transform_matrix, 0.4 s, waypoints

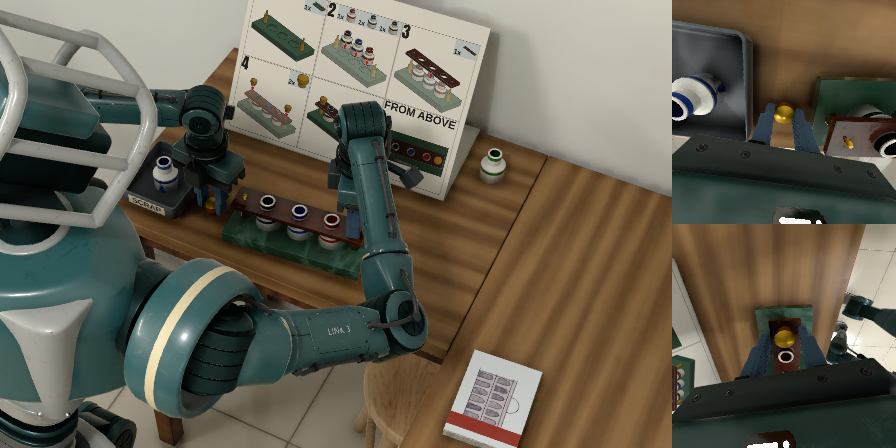R 510 -158 88, 0 1 -100, -93 -37 0, 40. L 461 89 25, 0 0 -100, 0 -100 0, 26. Base. Camera -505 -719 1412, 56 33 -76, 53 -85 2
right matrix: 0.371 -0.929 0.002 0.510 -0.929 -0.371 0.006 -0.158 -0.005 -0.005 -1.000 0.088; gripper: 0.040
left matrix: 1.000 0.002 -0.001 0.461 0.002 -1.000 0.001 0.089 -0.001 -0.001 -1.000 0.025; gripper: 0.026
base: 0.000 0.000 0.000

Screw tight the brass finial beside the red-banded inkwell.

right matrix: 0.771 -0.636 0.000 0.509 -0.636 -0.771 0.008 -0.159 -0.005 -0.006 -1.000 0.088
left matrix: 1.000 0.002 -0.002 0.461 0.002 -1.000 0.001 0.090 -0.002 -0.001 -1.000 0.025; gripper: 0.022
